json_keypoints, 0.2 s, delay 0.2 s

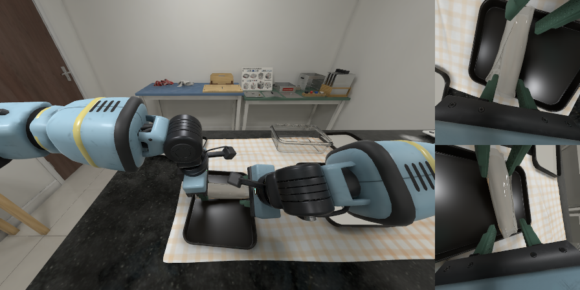R 481 -76 44, 57 28 -78, 81 1 59, 51. L 488 38 44, 20 -12 -97, -98 -1 -20, 39. Base. Head 0 35. Camera 213 0 395, 82 0 -57, 0 -100 0
{"right": {"points": [413.3, -109.6, 136.8, 452.9, -76.5, 22.8, 509.7, -75.9, 64.6]}, "left": {"points": [463.9, 52.7, 160.5, 459.1, 37.6, 38.0, 516.7, 38.4, 49.7]}, "base": [0.0, 0.0, 0.000], "head": [0.002, 0.612]}

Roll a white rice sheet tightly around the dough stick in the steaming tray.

{"right": {"points": [434.8, -106.9, 152.9, 453.6, -73.9, 33.8, 516.9, -73.3, 64.8]}, "left": {"points": [464.0, 52.8, 160.7, 459.9, 37.7, 38.3, 516.2, 38.5, 49.8]}, "base": [0.0, -0.2, 0.000]}
